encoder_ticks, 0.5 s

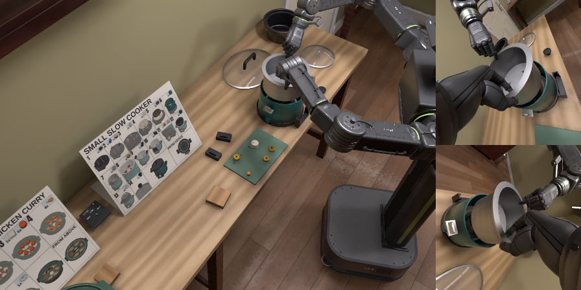R joints 111 58 -104 95 125 -56 -73, 556 -206 239, 41 3 -91, -8 100 0, 4, tips 13 27 104, 14 49 105, 6 38 53, -9 36 47, -18 35 43. L joints 107 21 -98 80 121 -57 -33, 545 -35 240, 7 0 -100, -8 100 0, 4, tips 15 -26 104, 15 -48 106, 6 -38 53, -9 -36 47, -18 -35 42. Torso joints 732. Base. Camera 568 1144 1399, 12 -59 -80, -98 -19 0
3313,2705,869,3128,3475,1406,1215,4,13,27,104,14,49,105,6,38,53,-9,36,47,-18,35,43,3265,2291,935,2962,3426,1402,1672,4,15,-26,104,15,-48,106,6,-38,53,-9,-36,47,-18,-35,42,732,0,0,2048

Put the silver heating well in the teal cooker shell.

3244,2714,850,3146,3445,1468,1206,0,15,40,100,16,34,100,5,38,53,-8,36,47,-18,34,43,3200,2289,907,2964,3412,1451,1639,0,17,-42,99,17,-32,99,6,-38,53,-9,-36,47,-18,-35,42,732,0,0,2048
